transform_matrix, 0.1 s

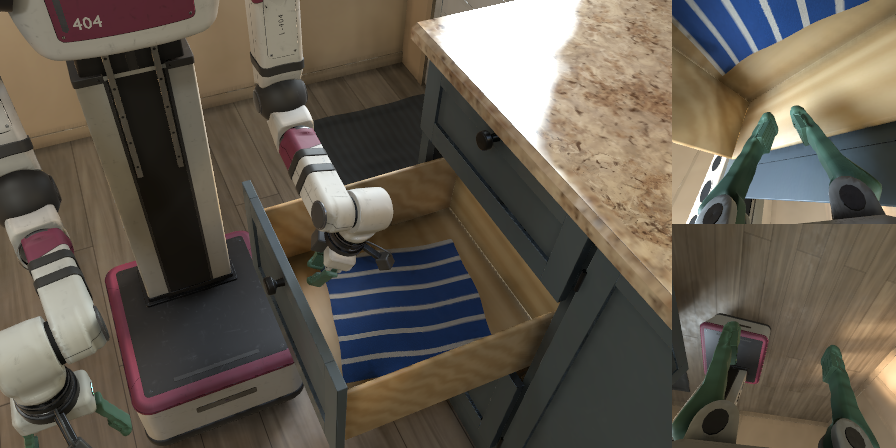R 467 -212 694, 0 0 -100, 0 -100 0, 100. L 260 203 599, -27 -29 -92, 91 -39 -14, 18. Camera 913 -45 1506, -61 27 -74, 39 92 1
right matrix: 1.000 0.000 -0.001 0.467 0.000 -1.000 0.001 -0.212 -0.001 -0.001 -1.000 0.694; gripper: 0.100
left matrix: 0.316 0.909 -0.273 0.260 0.872 -0.392 -0.295 0.203 -0.375 -0.145 -0.916 0.599; gripper: 0.018

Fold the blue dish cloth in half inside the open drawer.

right matrix: 1.000 0.000 0.000 0.467 0.000 -1.000 0.000 -0.212 0.000 0.000 -1.000 0.694
left matrix: 0.225 0.954 -0.200 0.223 0.916 -0.277 -0.291 0.229 -0.332 -0.117 -0.936 0.615
